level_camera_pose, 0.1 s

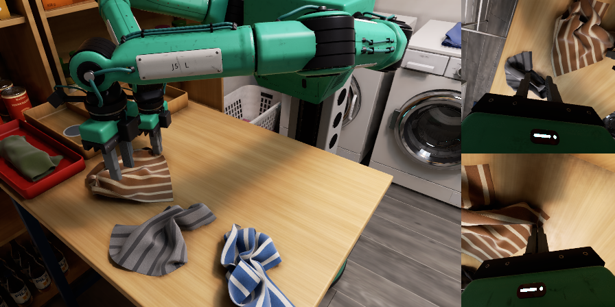R -204 529 768, 0 100 0, 20 0 98, 2. L -215 407 526, 0 100 0, 33 0 94, 32. Base. Camera 551, 0 58 81, 100 1 0
R449632442500600500520500598002 L446602381500600500533500594032 B500500500

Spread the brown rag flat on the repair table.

R449632442500600499519501598000 L448603383500600500529500596032
